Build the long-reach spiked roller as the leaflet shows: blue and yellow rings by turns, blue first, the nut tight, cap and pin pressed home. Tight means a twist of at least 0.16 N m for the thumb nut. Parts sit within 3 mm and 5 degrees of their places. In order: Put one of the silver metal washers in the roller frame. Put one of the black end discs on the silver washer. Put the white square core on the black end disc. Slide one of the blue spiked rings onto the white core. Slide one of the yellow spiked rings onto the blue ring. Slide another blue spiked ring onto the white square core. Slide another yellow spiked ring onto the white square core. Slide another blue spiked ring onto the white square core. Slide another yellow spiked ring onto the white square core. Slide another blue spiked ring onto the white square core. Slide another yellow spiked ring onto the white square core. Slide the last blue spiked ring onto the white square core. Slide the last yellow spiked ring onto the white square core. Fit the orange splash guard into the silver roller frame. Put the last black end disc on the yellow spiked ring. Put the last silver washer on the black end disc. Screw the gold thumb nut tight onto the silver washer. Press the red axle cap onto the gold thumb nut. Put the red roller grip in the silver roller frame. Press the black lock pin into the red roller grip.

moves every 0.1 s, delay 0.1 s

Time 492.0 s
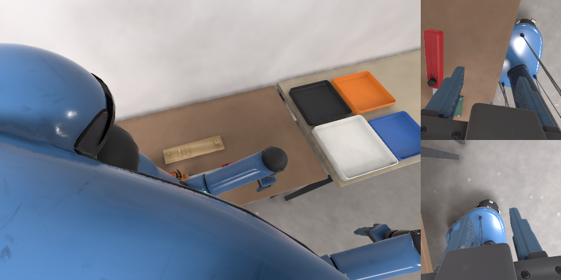C564 R637689244509599505549500413050e558651218 L545686297499600499529500404070e472651275

hold
hold
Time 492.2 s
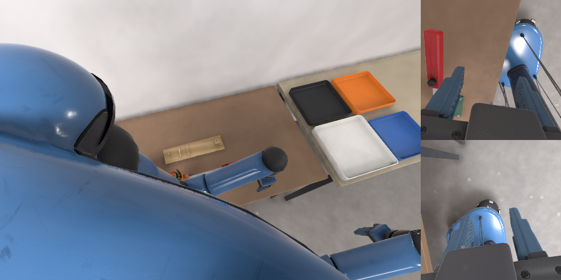C564 R637689244509599505549500413050e558651218 L545686297499600499529500404070e472651275

done
